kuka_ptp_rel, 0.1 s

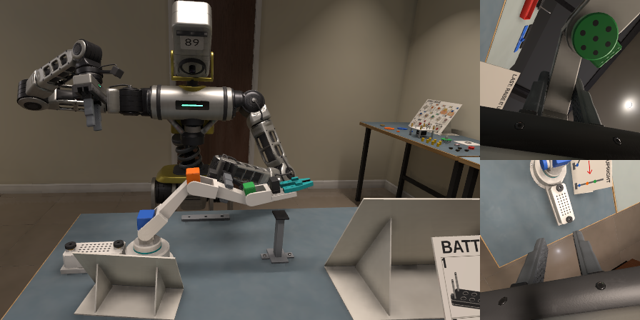R joints 101 77 -62 132 -79 96 -30, 356 -265 342, 43 13 -89, 90 -9 42, 35. L joints 23 24 -55 120 -46 -67 -4, 505 86 197, 100 0 -1, 1 31 95, 30. Torso joints 475. Base. Camera 1268 3 513, -95 14 -28, 14 99 4

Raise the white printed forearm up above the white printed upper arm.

R: PTP_REL {A1 0.05, A2 -0.06, A3 0.02, A4 0.00, A5 0.03, A6 0.06, A7 0.06}
L: PTP_REL {A1 1.76, A2 0.07, A3 -0.87, A4 0.74, A5 1.43, A6 -1.72, A7 -3.77}
L: GRIP(0.1)
